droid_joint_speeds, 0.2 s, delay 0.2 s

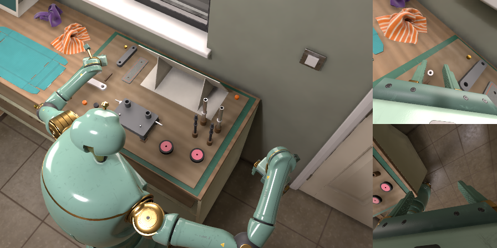R joints 105 65 -72 91 -147 146 148, 498 -416 1058, 0 0 -100, 0 -100 0, 110. L joints 2 51 19 105 35 -86 -98, 465 650 877, 46 66 -59, 82 -57 1, 40. Torso joints 258. Base. Camera -4 -502 2248, 34 35 -88, 72 -69 0

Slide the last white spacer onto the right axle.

[0.00, 0.00, 0.00, 0.00, 0.00, 0.00, 0.00, 0.00, -0.02, -0.01, -0.01, -0.02, -0.03, 0.04, 0.00, 0.64, 0.000, 0.000, 0.000, 0.00]
